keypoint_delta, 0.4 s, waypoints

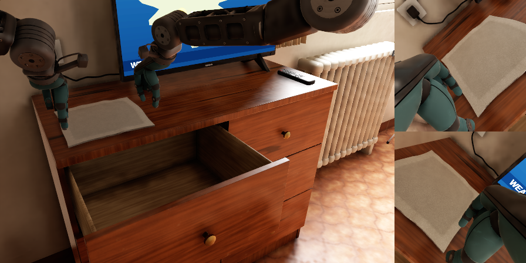R -132 333 798, 2 100 -1, -66 2 75, 28, tips 15 17 124, 15 76 125, 6 44 75, -10 40 66. L -320 334 683, 1 100 -3, 33 -3 -94, 28, tips 15 -17 125, 15 -76 125, 6 -44 75, -10 -40 66. Base. Camera 1278, 0 48 88, 100 0 0

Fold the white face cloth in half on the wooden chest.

R491570503500500499506502493t500500500i500500500m500500500r500500500 L505566514503499495503502495t500500500i500500500m500500500r500500500 B500500500
